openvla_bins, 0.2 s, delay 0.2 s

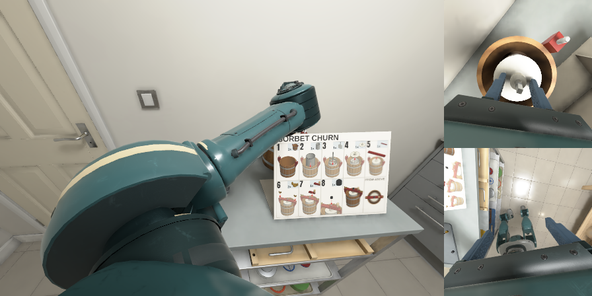R 320 133 47, 0 82 57, 47 50 -73, 110. L 293 -64 698, 17 75 65, 57 46 -68, 50. Base. Head 62 35. Camera 512, 0 -82 -57

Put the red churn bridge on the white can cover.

128 128 128 128 128 128 255 118 107 116 129 135 130 94 128 128 128 128 128
